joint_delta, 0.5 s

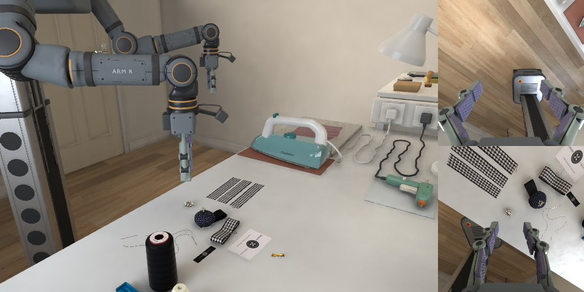R joints -5 29 92 29 -87 8, 399 -370 845, 0 0 -100, -13 -99 0, 50. L joints 22 0 80 0 -102 0, 532 216 923, 0 0 -100, 0 -100 0, 106. Torso joints 858. Camera 384 -1044 1148, 13 93 -35, 99 -14 -2

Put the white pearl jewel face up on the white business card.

R503472488470510499500 L500500499501500500500
